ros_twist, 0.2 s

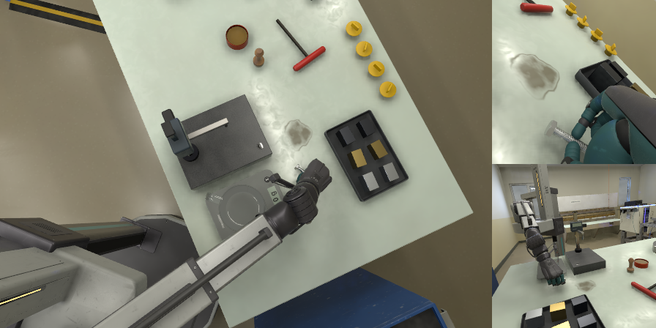R 404 612 16, -8 1 -100, 37 93 -2, 0, tips 18 37 104, 20 56 103, 7 32 71, -8 28 65, -17 31 57. Camera 284 437 1033, -6 14 -99, 93 36 0

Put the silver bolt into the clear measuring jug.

twist: {linear: {x: -0.005, y: -0.006, z: 0.080}, angular: {x: -0.03, y: 0.01, z: -0.04}}
gripper: {position: 0.000}
thumb: {thumb_x: 0.000, thumb_y: 0.000, thumb_z: 0.000}
index: {index_x: 0.000, index_y: 0.000, index_z: 0.000}
middle: {middle_x: 0.000, middle_y: 0.000, middle_z: 0.000}
ring: {ring_x: 0.000, ring_y: 0.000, ring_z: 0.000}
little: {little_x: 0.000, little_y: 0.000, little_z: 0.000}
